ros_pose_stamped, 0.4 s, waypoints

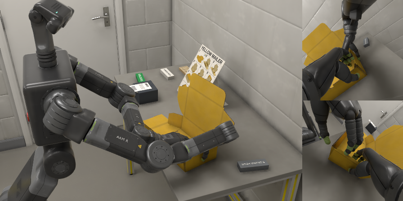R 532 -155 842, -2 6 -100, -27 96 6, 42, tips 13 35 126, 20 91 126, 6 92 125, -12 89 121, -27 88 109. L 447 -169 883, 43 2 -90, -90 -8 -43, 50, tips 15 -14 124, 21 -80 125, 4 -79 125, -13 -80 122, -28 -82 110. Base. Camera 20 -1186 1802, 24 82 -51, 95 -30 -3
right_pose: {position: {x: 0.5319, y: -0.1554, z: 0.8423}, orientation: {x: 0.135, y: -0.990, z: -0.029, w: 0.006}}
right_gripper: {position: 0.0415}
right_thumb: {thumb_x: 0.0131, thumb_y: 0.0353, thumb_z: 0.1255}
right_index: {index_x: 0.0198, index_y: 0.0913, index_z: 0.1260}
right_middle: {middle_x: 0.0064, middle_y: 0.0924, middle_z: 0.1251}
right_ring: {ring_x: -0.0121, ring_y: 0.0888, ring_z: 0.1213}
right_little: {little_x: -0.0271, little_y: 0.0883, little_z: 0.1092}
left_pose: {position: {x: 0.4470, y: -0.1686, z: 0.8833}, orientation: {x: -0.719, y: 0.660, z: -0.155, w: 0.155}}
left_gripper: {position: 0.0501}
left_thumb: {thumb_x: 0.0153, thumb_y: -0.0144, thumb_z: 0.1241}
left_index: {index_x: 0.0206, index_y: -0.0804, index_z: 0.1255}
left_middle: {middle_x: 0.0043, middle_y: -0.0787, middle_z: 0.1255}
left_ring: {ring_x: -0.0127, ring_y: -0.0801, ring_z: 0.1218}
left_little: {little_x: -0.0278, little_y: -0.0821, little_z: 0.1097}
base: {forward: 0.0000, left: 0.0000, turn_left: 0.000}

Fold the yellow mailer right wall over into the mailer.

right_pose: {position: {x: 0.5316, y: -0.1542, z: 0.8424}, orientation: {x: 0.135, y: -0.990, z: -0.030, w: 0.007}}
right_gripper: {position: 0.0423}
right_thumb: {thumb_x: 0.0120, thumb_y: 0.0337, thumb_z: 0.1257}
right_index: {index_x: 0.0187, index_y: 0.0934, index_z: 0.1249}
right_middle: {middle_x: 0.0050, middle_y: 0.0913, middle_z: 0.1252}
right_ring: {ring_x: -0.0121, ring_y: 0.0886, ring_z: 0.1213}
right_little: {little_x: -0.0271, little_y: 0.0877, little_z: 0.1090}
left_pose: {position: {x: 0.4467, y: -0.1655, z: 0.8684}, orientation: {x: -0.720, y: 0.662, z: -0.144, w: 0.149}}
left_gripper: {position: 0.0472}
left_thumb: {thumb_x: 0.0154, thumb_y: -0.0149, thumb_z: 0.1242}
left_index: {index_x: 0.0213, index_y: -0.0740, index_z: 0.1250}
left_middle: {middle_x: 0.0043, middle_y: -0.0782, middle_z: 0.1250}
left_ring: {ring_x: -0.0127, ring_y: -0.0803, ring_z: 0.1218}
base: {forward: -0.0001, left: 0.0000, turn_left: 0.000}
